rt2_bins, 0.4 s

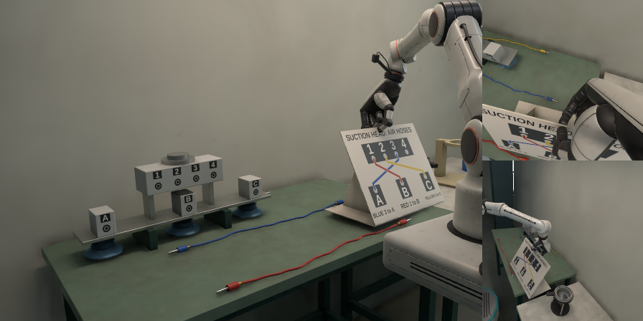R 614 -255 252, -47 33 -82, 87 3 -49, 0, tips 23 50 154, 28 69 154, 10 64 89, -14 61 80, -31 59 73. Base. Camera -403 825 490, 86 -47 -21, -48 -87 -4

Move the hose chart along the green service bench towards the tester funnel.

0 128 126 120 128 122 111 255 128 128 128 128 128 128 128 128 128 128 128 128 128 128 128 128 128 128
